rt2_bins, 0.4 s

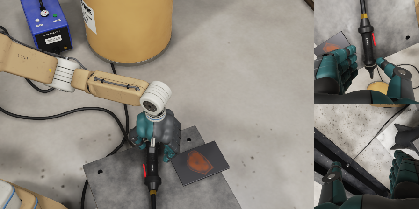R 662 -242 696, 0 0 -100, 0 100 0, 156, tips 0 -96 181, 43 93 184, 14 93 184, -14 93 184, -43 93 184. L 517 409 669, 0 0 -100, -95 -30 0, 60, tips 0 44 180, 43 -42 183, 14 -42 183, -14 -42 183, -43 -42 183. Camera 790 -271 1923, -21 54 -81, 93 38 1

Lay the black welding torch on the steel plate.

0 128 128 128 128 128 128 0 128 128 128 128 128 128 128 128 128 128 128 128 128 128 128 126 124 92 128 128 128 155 128 128 128 128 128 128 128 128 128 128 128 128 128 128 128
